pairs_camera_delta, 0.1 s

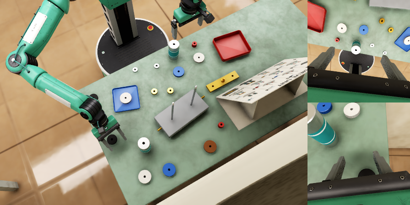R -163 181 1124, 46 74 49, -78 60 -19, 66. L 134 -293 997, 5 36 93, -86 49 -14, 110. Base. Camera 1155, -5 -36 -93

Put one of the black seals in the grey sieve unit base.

R: position x=-16 y=-11 z=+8 rotation rx=+0.1 ry=+0.0 rz=+0.0 | L: position x=+0 y=+0 z=+0 | base forward=+0 left=+0 turn_left=+0.0
